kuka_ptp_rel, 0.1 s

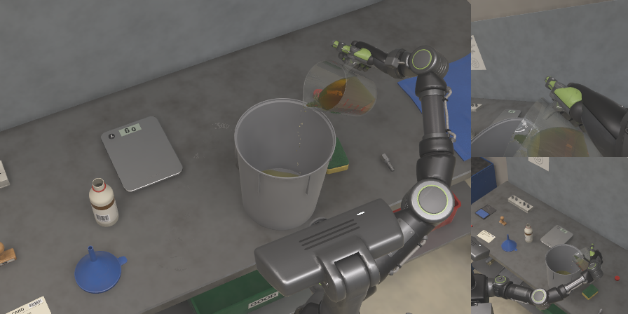R joints 71 129 122 56 -40 -74 2, 200 -656 405, 64 37 -68, 57 -81 10, 0, tips 63 86 73, 25 49 62, 6 52 58, -14 50 57, -33 49 54. Torso joints 835. Camera 42 505 1637, 20 -56 -81, -94 -33 0

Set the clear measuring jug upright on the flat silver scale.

PTP_REL {A1 0.84, A2 -0.57, A3 -0.49, A4 -1.26, A5 0.88, A6 -0.69, A7 0.17}
